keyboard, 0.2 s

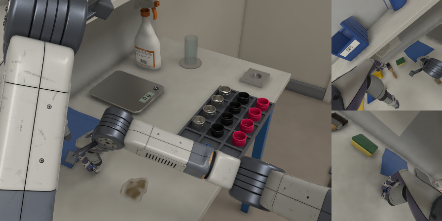R -205 683 595, 0 100 0, -71 0 70, 4, tips 15 36 124, 24 54 125, 6 55 125, -10 40 65, -21 39 58. L -205 341 395, 0 100 0, 84 0 -54, 96, tips 15 12 123, 21 -106 124, 4 -106 125, -13 -107 122, -28 -104 102. Camera 709, -1 64 77, 100 2 0

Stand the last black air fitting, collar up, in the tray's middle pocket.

R> r13 x4 thumb 0 -1 0 ring 0 0 -2 little 0 0 -1
